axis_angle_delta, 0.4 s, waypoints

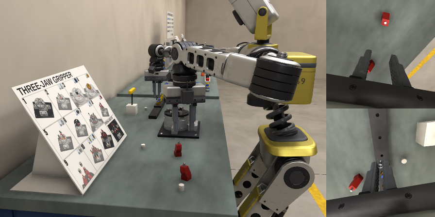R 459 -255 944, 0 0 -100, 99 11 0, 9. L 296 300 980, 0 0 -100, -95 -30 0, 36. Base. Camera 242 1135 1257, 13 -96 -26, -99 -13 0

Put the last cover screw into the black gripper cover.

right position: -1.4 2.8 4.2; rotation: -0.01 0.00 1.00 21.7; gripper: 0.0
